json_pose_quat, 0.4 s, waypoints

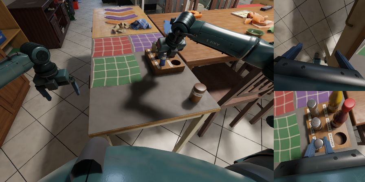R 592 -295 840, 50 -2 -87, -6 -100 0, 27. L 543 195 755, 0 0 -100, 0 -100 0, 110. Base. Head -16 48. Camera 105 -21 1182, 64 -18 -74, -27 -96 0
{"right": {"position": [0.592, -0.295, 0.840], "rotation": [0.005, 0.966, -0.027, 0.258], "gripper": 0.027}, "left": {"position": [0.543, 0.195, 0.755], "rotation": [0.000, -1.000, 0.000, 0.000], "gripper": 0.110}, "base": [0.000, 0.000, 0.000], "head": [-0.276, 0.837]}

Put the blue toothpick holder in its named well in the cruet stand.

{"right": {"position": [0.592, -0.295, 0.830], "gripper": 0.021}}
